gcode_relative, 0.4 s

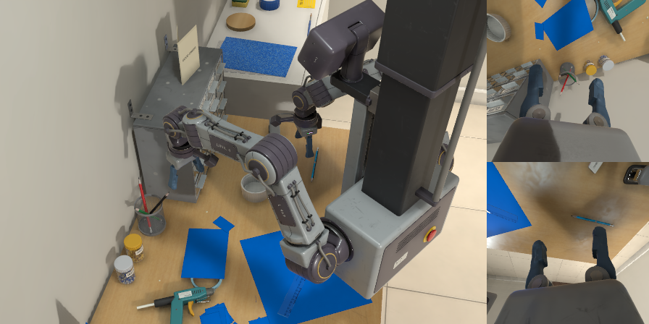R 386 -127 186, -1 -2 -100, 90 -44 0, 72. L 428 268 306, 0 0 -100, 0 100 0, 72. Base. Camera -455 853 1400, 53 -47 -71, -67 -74 -2

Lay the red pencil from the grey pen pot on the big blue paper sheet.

M100 (base) -0.8 -0.5 0.0
